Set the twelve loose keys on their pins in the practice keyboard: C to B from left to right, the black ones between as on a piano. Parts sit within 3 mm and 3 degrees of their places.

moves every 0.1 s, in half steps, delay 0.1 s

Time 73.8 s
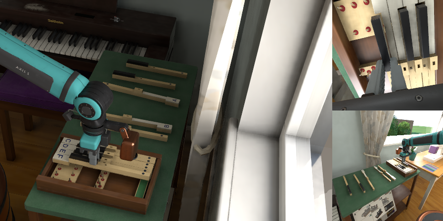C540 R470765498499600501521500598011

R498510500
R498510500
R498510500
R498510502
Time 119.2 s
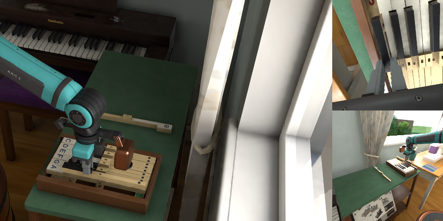C540 R468761485500600500521500598011

R497506503
R498508500
R498510500
R498510500
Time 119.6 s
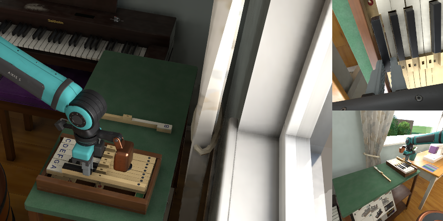C540 R467763485500600500522500598011

R498510502
R498510502
R498510502
R498510500
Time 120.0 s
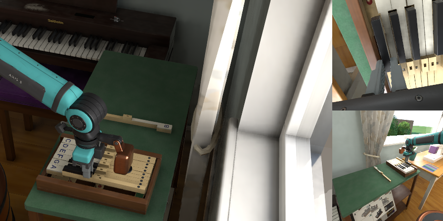C540 R467765485500600500522500598011

R498510500
R498510500
R497510503
R497510503
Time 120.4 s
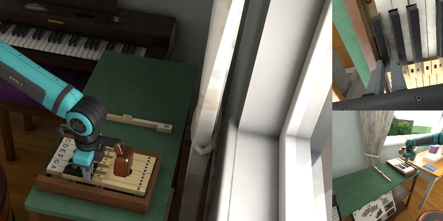C540 R467768485500600500522500598011

R498508502
R498504502
hold
hold
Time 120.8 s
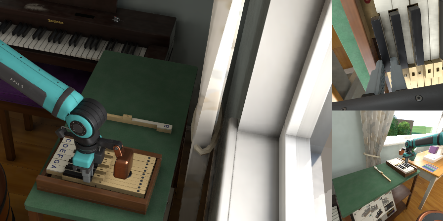C540 R467770485500600500522500598011

hold
R498498500500500500515
R498498500500500500505
hold
R498496502
